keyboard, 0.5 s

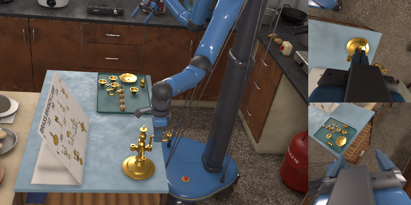R 15 862 2132, -50 67 -55, -74 0 67, 94. L 124 953 1147, 5 100 1, 8 0 -100, 8. Base. Camera 1126, 7 56 82, 99 -12 0

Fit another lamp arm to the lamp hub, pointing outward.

L> f7 x3
